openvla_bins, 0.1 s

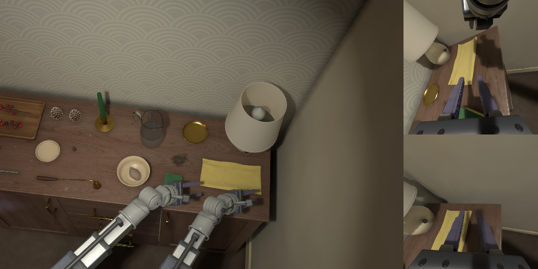R 193 231 1609, 64 -3 77, 4 100 1, 29. L -16 201 1598, 64 -3 77, 4 100 1, 30. Camera 1599, 11 -44 -89

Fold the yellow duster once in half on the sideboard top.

128 131 125 122 131 130 93 127 132 126 124 130 128 97
